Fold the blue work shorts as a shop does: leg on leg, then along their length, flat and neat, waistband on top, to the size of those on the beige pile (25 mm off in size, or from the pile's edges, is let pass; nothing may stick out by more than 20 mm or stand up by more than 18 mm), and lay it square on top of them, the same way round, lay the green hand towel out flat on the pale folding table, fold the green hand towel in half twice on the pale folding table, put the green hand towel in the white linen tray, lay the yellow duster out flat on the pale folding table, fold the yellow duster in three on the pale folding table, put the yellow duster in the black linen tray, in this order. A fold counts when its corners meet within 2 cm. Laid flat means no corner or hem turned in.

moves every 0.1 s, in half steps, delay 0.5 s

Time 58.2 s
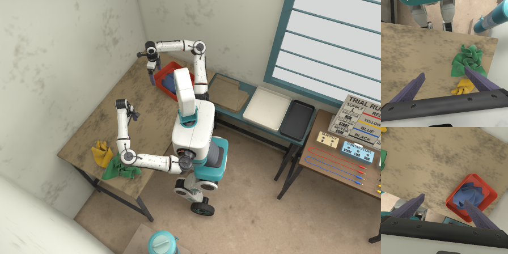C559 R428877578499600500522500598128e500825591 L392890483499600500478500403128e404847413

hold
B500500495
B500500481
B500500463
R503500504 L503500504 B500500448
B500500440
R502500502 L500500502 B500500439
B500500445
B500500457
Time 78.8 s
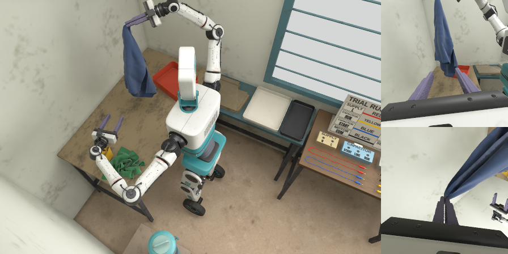C559 R405755564406527480533568435004e525787581 L379844478522519596597501477070e416843359

hold
hold
hold
hold
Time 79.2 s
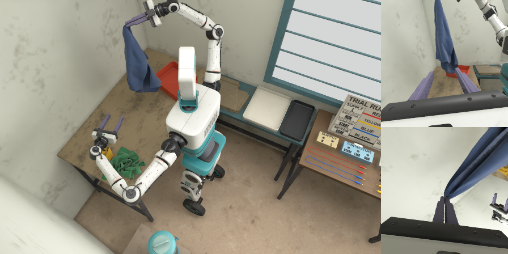C559 R405755564406527480533568435004e525787581 L379844478522519596597501477070e416843359

hold
hold
hold
hold
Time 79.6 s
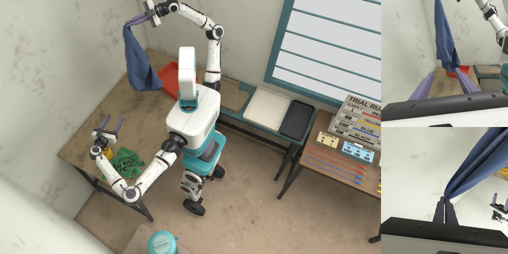C559 R405755564406527480533568435004e525787581 L379844478522519596597501477070e416843359

hold
hold
hold
hold
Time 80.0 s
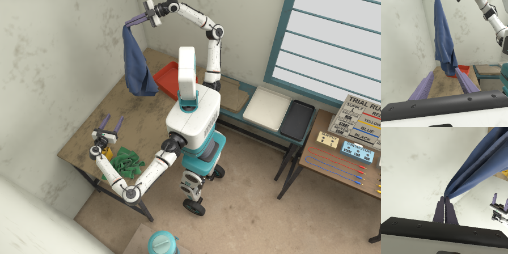C559 R405755564406527480533568435004e525787581 L379844478522519596597501477070e416843359

hold
hold
hold
hold
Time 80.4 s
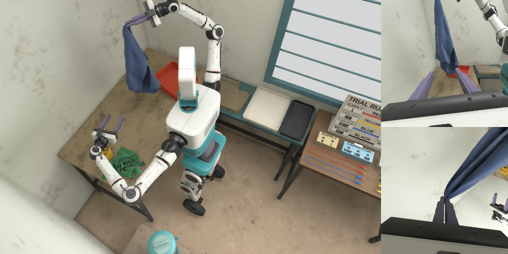C559 R405755564406527480533568435004e525787581 L379844478522519596597501477070e416843359

hold
hold
hold
hold
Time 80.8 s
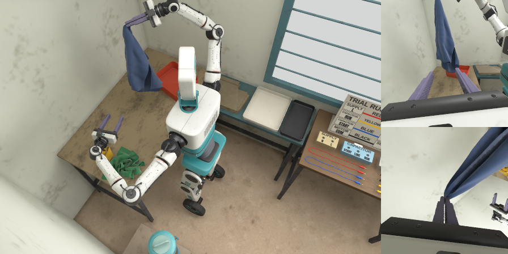C559 R405755564406527480533568435004e525787581 L379844478522519596597501477070e416843359

hold
hold
hold
hold
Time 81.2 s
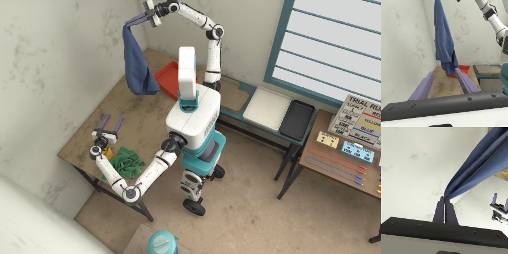C559 R405755564406527480533568435004e525787581 L379844478522519596597501477070e416843359

hold
hold
hold
hold
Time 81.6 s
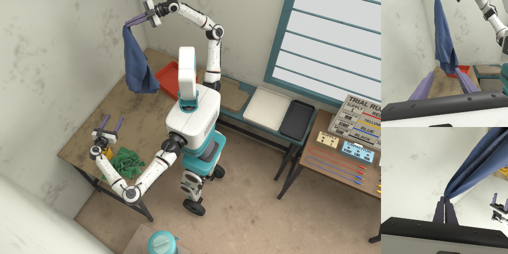C559 R405755564406527480533568435004e525787581 L379844478522519596597501477070e416843359

hold
hold
hold
hold
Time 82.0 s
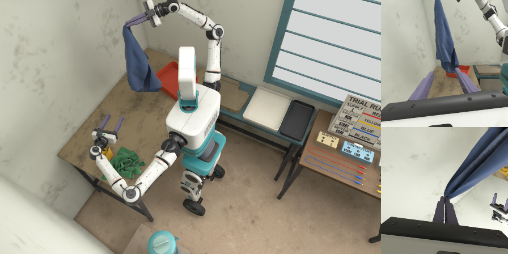C559 R405755564406527480533568435004e525787581 L379844478522519596597501477070e416843359

hold
hold
hold
hold
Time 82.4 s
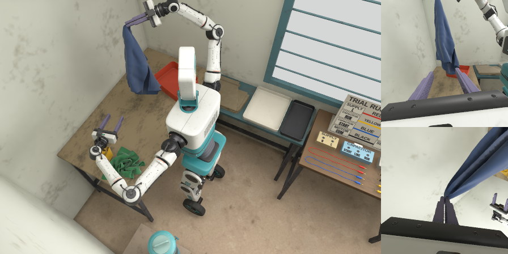C559 R405755564406527480533568435004e525787581 L379844478522519596597501477070e416843359

hold
hold
hold
hold
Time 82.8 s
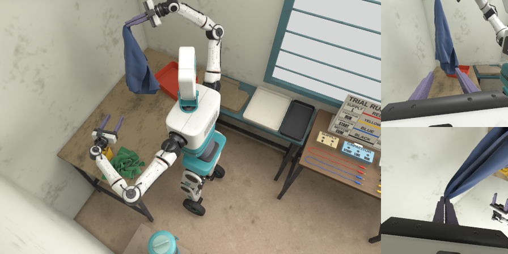C559 R405755564406527480533568435004e525787581 L379844478522519596597501477070e416843359

hold
hold
hold
hold
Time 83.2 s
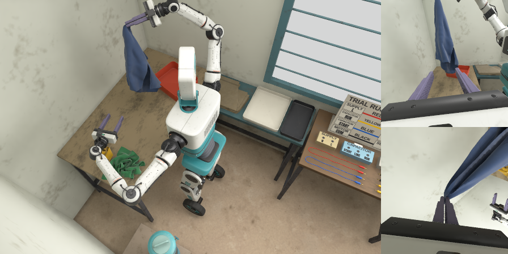C559 R405755564406527480533568435004e525787581 L379844478522519596597501477070e416843359

hold
hold
hold
hold
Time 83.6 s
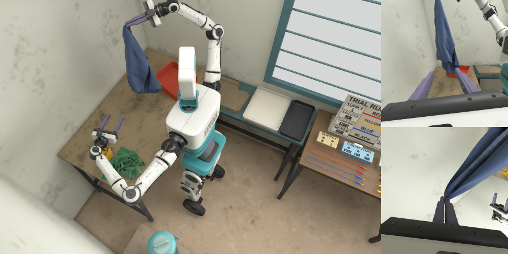C559 R405755564406527480533568435004e525787581 L379844478522519596597501477070e416843359

hold
hold
hold
hold
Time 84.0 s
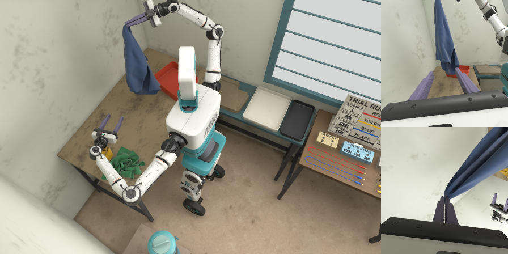C559 R405755564406527480533568435004e525787581 L379844478522519596597501477070e416843359

hold
hold
hold
hold
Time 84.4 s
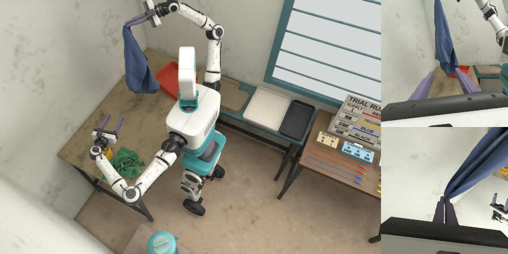C559 R405755564406527480533568435004e525787581 L379844478522519596597501477070e416843359

hold
hold
hold
hold
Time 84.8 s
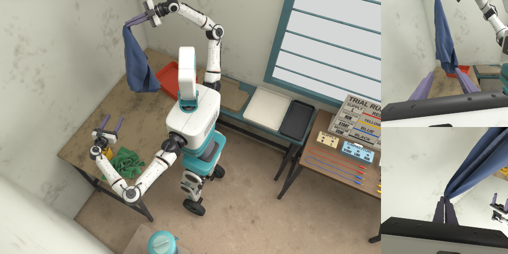C559 R405755564406527480533568435004e525787581 L379844478522519596597501477070e416843359

hold
hold
hold
hold
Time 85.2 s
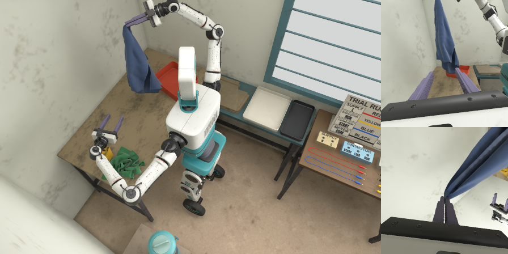C559 R405755564406527480533568435004e525787581 L379844478522519596597501477070e416843359

hold
hold
hold
hold
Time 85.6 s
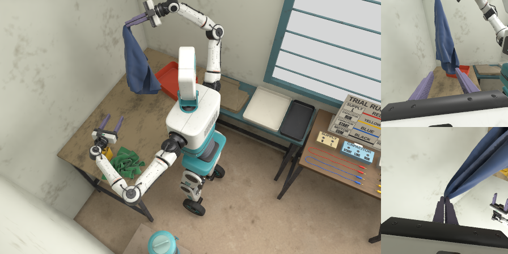C559 R405755564406527480533568435004e525787581 L379844478522519596597501477070e416843359

hold
hold
hold
hold
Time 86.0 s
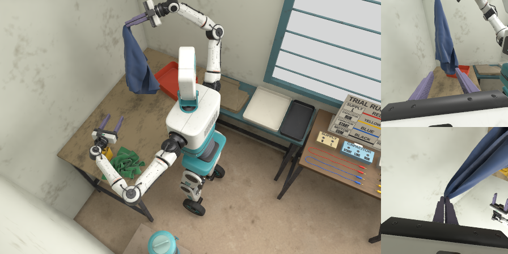C559 R405755564406527480533568435004e525787581 L379844478522519596597501477070e416843359

hold
hold
hold
hold
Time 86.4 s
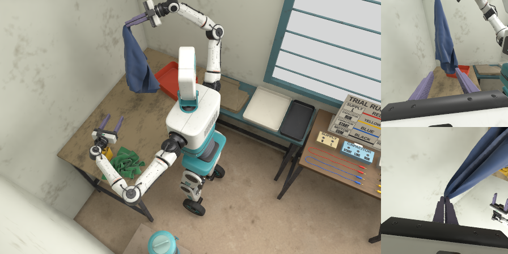C559 R405755564406527480533568435004e525787581 L379844478522519596597501477070e416843359

hold
hold
hold
hold
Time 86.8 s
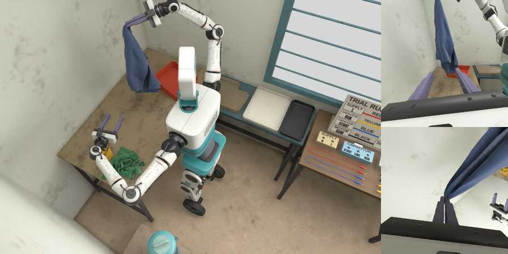C559 R405755564406527480533568435004e525787581 L379844478522519596597501477070e416843359

hold
hold
hold
hold
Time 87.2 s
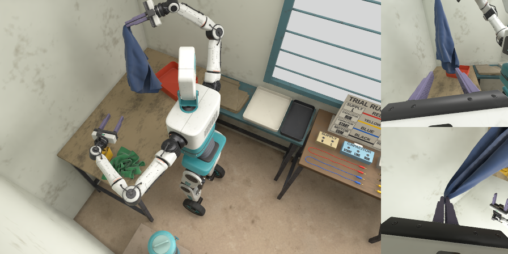C559 R405755564406527480533568435004e525787581 L379844478522519596597501477070e416843359

hold
hold
hold
hold
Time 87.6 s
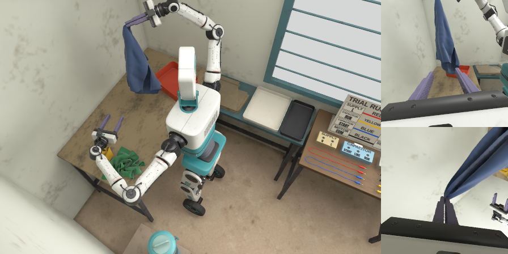C559 R405755564406527480533568435004e525787581 L379844478522519596597501477070e416843359

hold
hold
hold
hold
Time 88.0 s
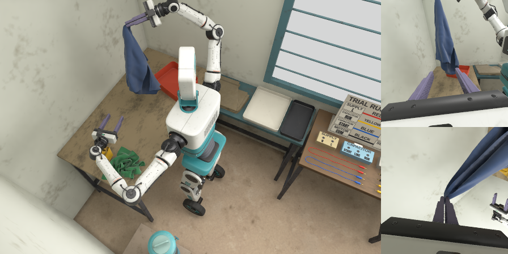C559 R405755564406527480533568435004e525787581 L379844478522519596597501477070e416843359

hold
hold
hold
hold
